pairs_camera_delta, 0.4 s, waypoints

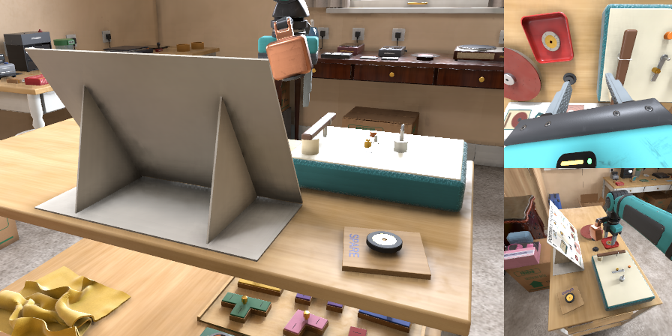R 71 -137 912, 1 93 36, 98 6 -18, 63. Camera 341, -2 -93 -36

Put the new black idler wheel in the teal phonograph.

position x=+69 y=+40 z=-140 rotation rx=-0.3 ry=+0.0 rz=-0.2
